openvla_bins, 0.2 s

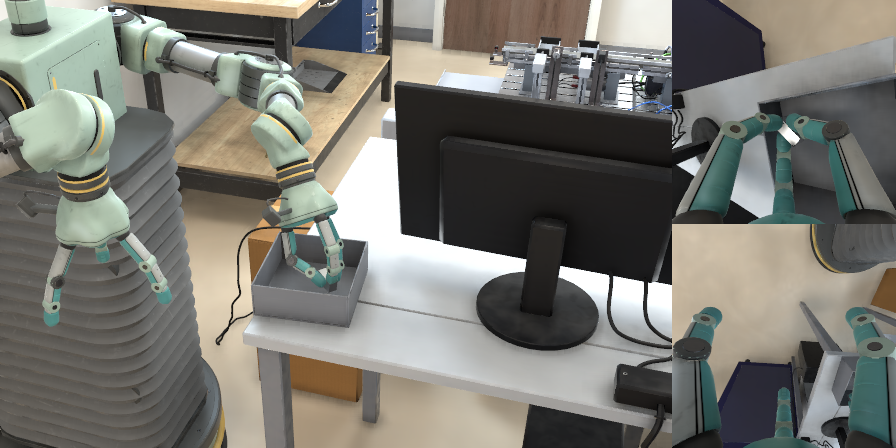R -307 84 1072, 1 84 54, 68 -40 62, 142, tips 0 -82 147, 71 41 147, -71 41 147. L -13 81 1248, 30 95 3, -95 30 8, 10, tips 0 12 146, 9 -6 144, -15 -9 146. Camera 1622, -1 -85 -53

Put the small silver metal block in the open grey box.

128 128 128 128 128 128 255 128 128 128 128 128 128 128 128 128 128 129 129 128 128 128 1 128 128 128 128 128 128 128 128 128
